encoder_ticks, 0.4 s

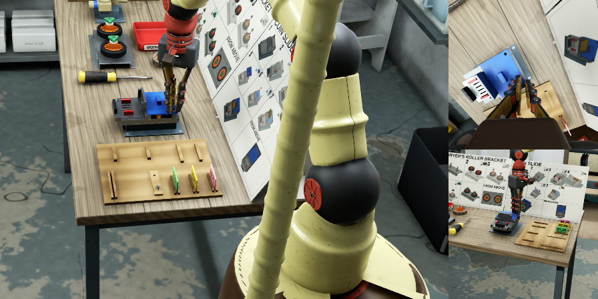R joints 5 31 25 76 -1 48 41, 681 -81 82, 0 0 -100, -70 -71 0, 8. Torso joints 254. Base. Camera -655 734 1113, 65 -48 -60, -53 -84 10
2105,2406,2336,2910,2032,2591,2511,8,254,0,0,2048

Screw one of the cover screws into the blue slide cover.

2107,2405,2337,2911,2031,2591,2714,6,254,0,0,2048
